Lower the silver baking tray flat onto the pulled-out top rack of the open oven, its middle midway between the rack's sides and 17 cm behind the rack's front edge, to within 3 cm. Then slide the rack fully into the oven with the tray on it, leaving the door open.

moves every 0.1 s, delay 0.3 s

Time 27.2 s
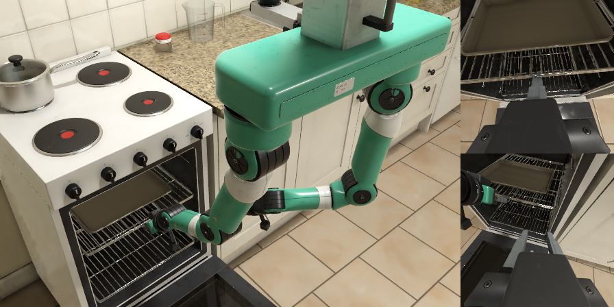C536 R490759519435559548559500581040e589708487 L429778519452570553574501567000e493701448

hold
hold
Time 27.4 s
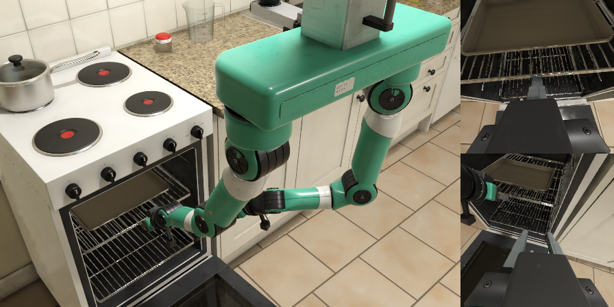C536 R490759518435559548559500581040e589707487 L427778521452570553574501567000e490699452

hold
hold
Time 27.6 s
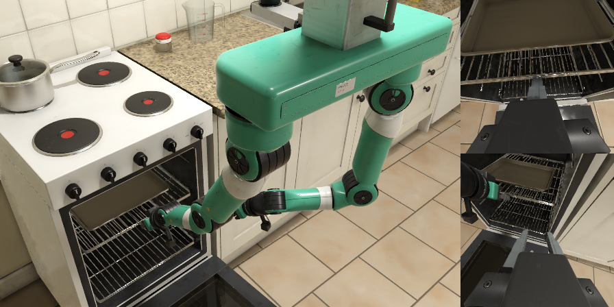C536 R490759518435559548559500581040e589708487 L427779522452571552574501567000e488698454

hold
hold
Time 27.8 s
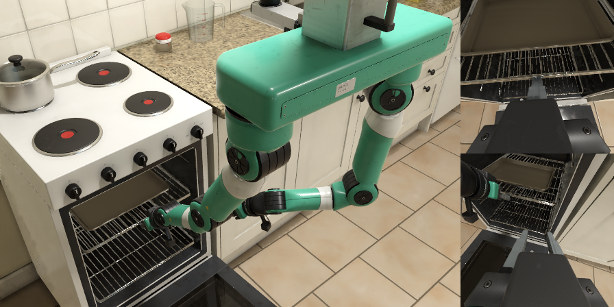C536 R490759518435559548559500581040e589708487 L427779522452571552574501567000e488697455

hold
R495499505
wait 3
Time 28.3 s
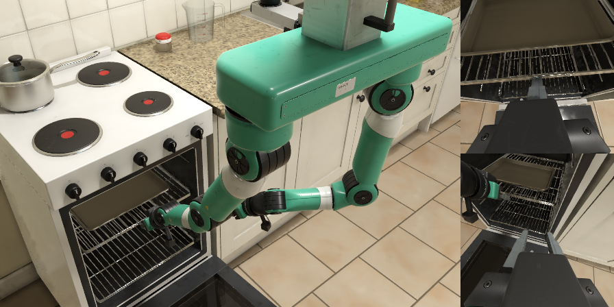C536 R490759518435559547559500581040e589708487 L427779522452571552574501567000e488697455

hold
L499494501
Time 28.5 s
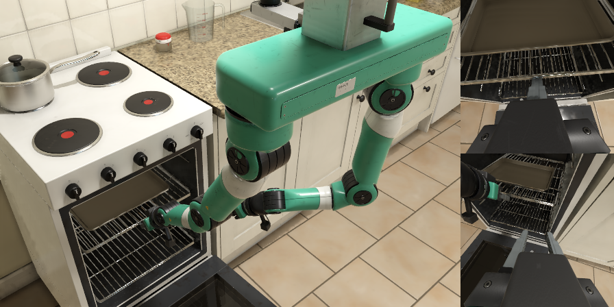C536 R490759519435559548559500581040e588707487 L427779522452571552574501567000e488697455

L505494494501500502540
L515493483501500502540
L525492472501500501540
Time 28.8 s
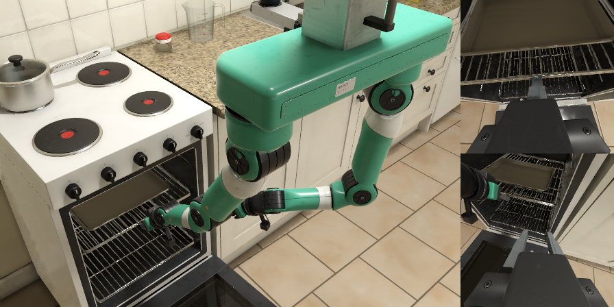C536 R490759519435559548559500581040e588707487 L427779522452571552574501567000e488697455

L535490462500500500540
L540486458500501500540
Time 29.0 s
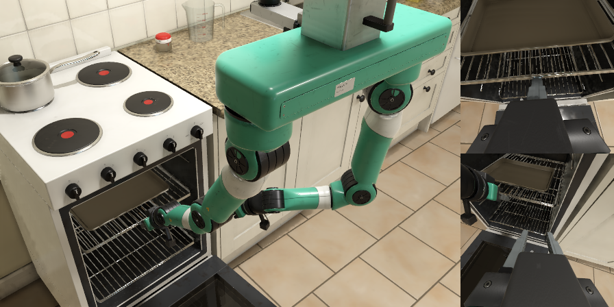C536 R489759519435559548559500581040e588707487 L427778521452570552574501567000e492700450

L539484458500501500532
L536484460
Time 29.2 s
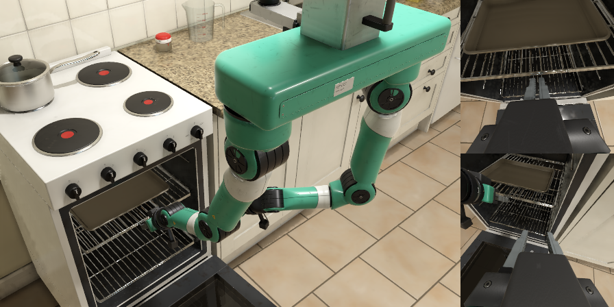C536 R489759519435559548559500581040e588707487 L431777516451570553574501567021e499705442

L529487466
L522490474
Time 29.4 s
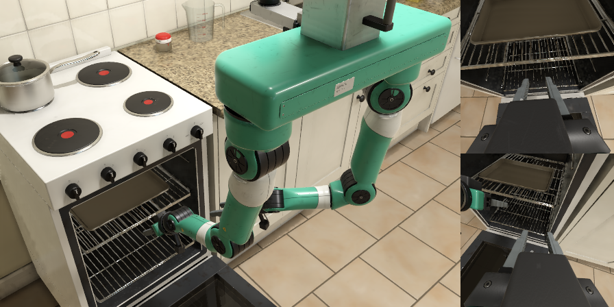C536 R489759519435559547559500581040e588707487 L436775511451570553574501567043e503706437

L513494484
hold
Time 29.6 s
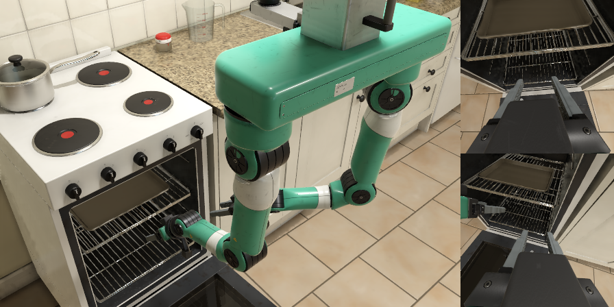C536 R489759519435559547559500581040e588707487 L442772504452570553575501567060e510707429

hold
L501500499
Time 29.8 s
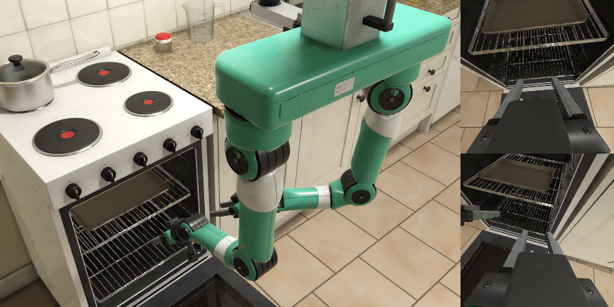C536 R489759519435559547559500581040e588707487 L447770500452570553575501567060e515708424

hold
hold
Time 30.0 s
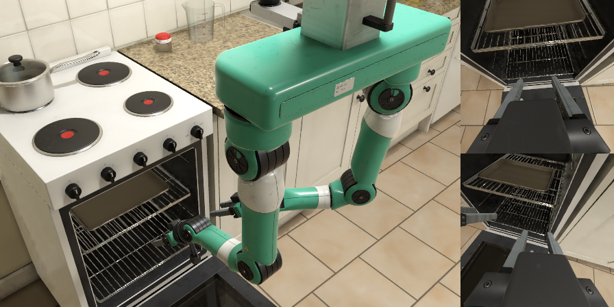C536 R489759519435559548559500581040e588707487 L448769498452570553575501566060e517707422

hold
hold
L501500499
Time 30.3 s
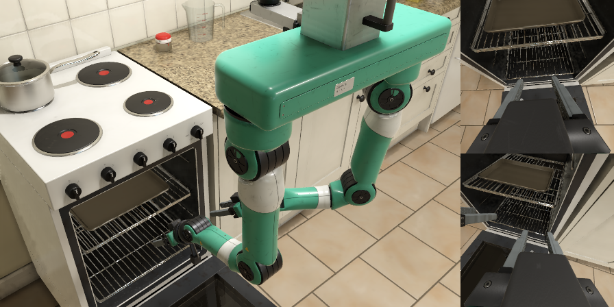C536 R489759519435559548559500581040e588707487 L448769498452570553575501566060e517707422

hold
hold
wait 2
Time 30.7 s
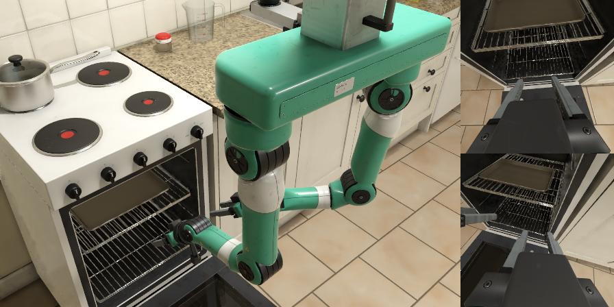C536 R489759519435559548559500581040e588707487 L448769497452570553575501566060e517707422

hold
hold
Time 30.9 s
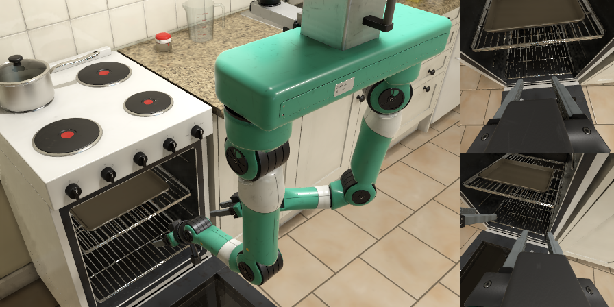C536 R489759519435559548559500581040e588707487 L448769497452570553575501566060e517707422

hold
hold
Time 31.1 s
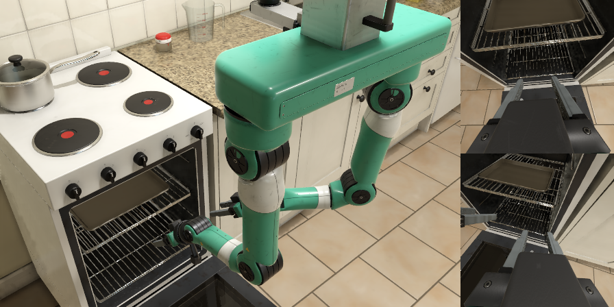C536 R489759519435559548559500581040e588707487 L448769497452570553575501566060e517707422

hold
hold
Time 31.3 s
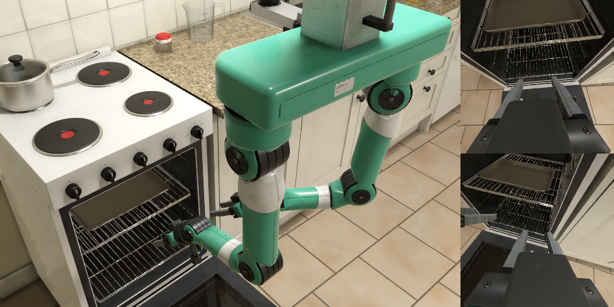C536 R489759519435559548559500581040e588707487 L448769497452570553575501566060e517707422

hold
hold
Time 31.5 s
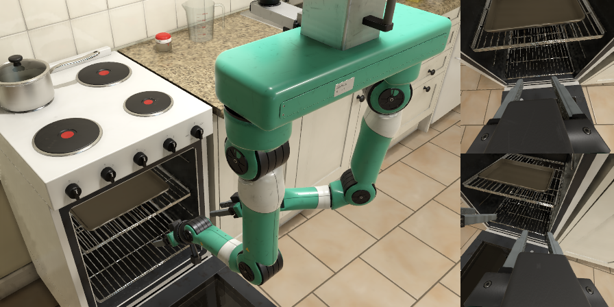C536 R489759519435559548559500581040e588707487 L448769497452570553575501566060e517707422

done
